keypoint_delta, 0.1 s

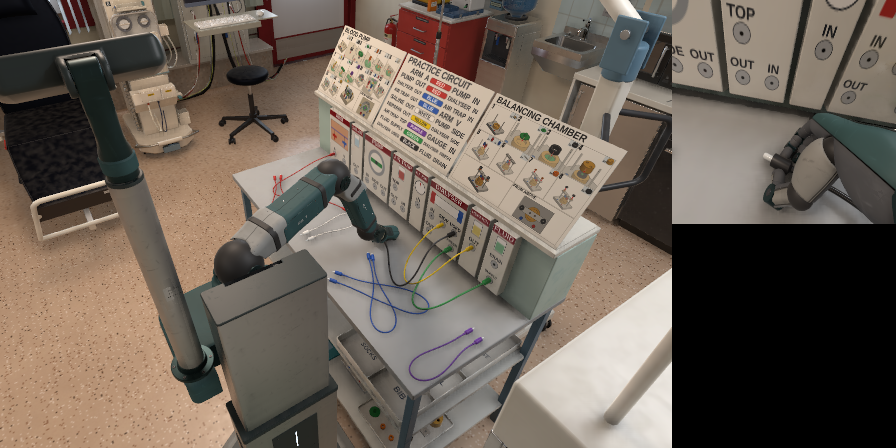R 182 1131 1270, -14 87 48, 96 0 29, 10, tips 17 24 106, 19 55 108, 6 43 74. Base. Camera 1978, 0 64 77, 100 0 0

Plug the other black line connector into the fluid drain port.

R500501500509501502490501496t501515495i503488491m500500497
